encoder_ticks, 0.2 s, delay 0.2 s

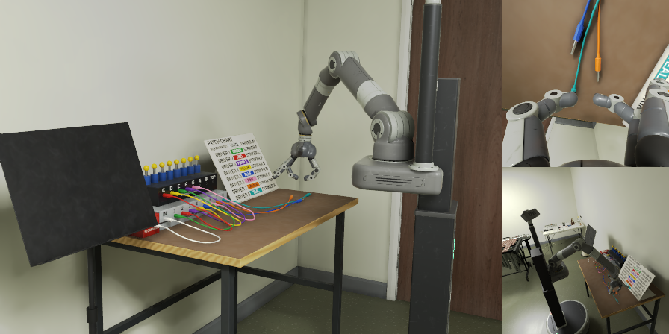R joints 45 50 -3 81 -6 55 -72, 514 -468 84, 6 2 -100, 100 7 7, 24, tips 0 -25 158, 30 116 165, 0 23 160, -30 125 157. Torso joints 786. Base. Camera -202 1986 545, 36 -92 -16, -93 -37 1
2562,2617,2009,2975,1976,2672,1234,24,0,-25,158,30,116,165,0,23,160,-30,125,157,786,0,0,2048

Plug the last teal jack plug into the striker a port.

2587,2649,1988,2960,2007,2643,1288,24,0,-25,158,30,121,160,0,22,160,-30,125,157,786,0,0,2048
